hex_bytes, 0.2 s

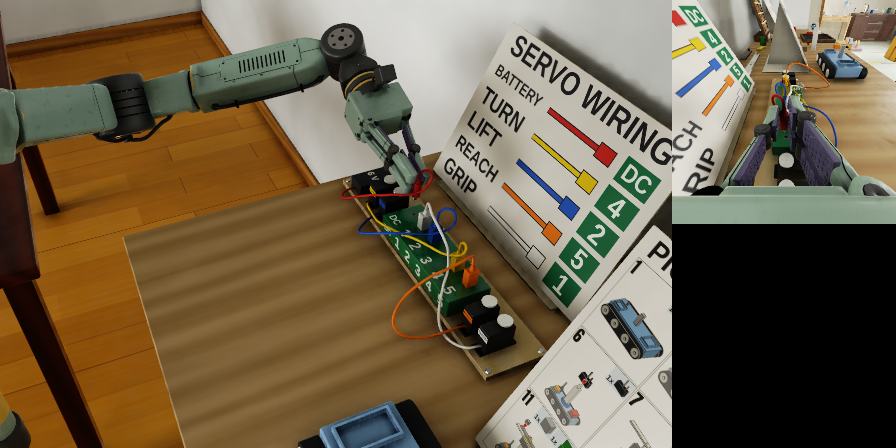R 107 578 767, 39 30 -87, -91 0 -41, 11. Base. Camera 678, 0 66 75, 100 0 0

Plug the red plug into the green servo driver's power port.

79982A8179568ED7A1FFF800800800
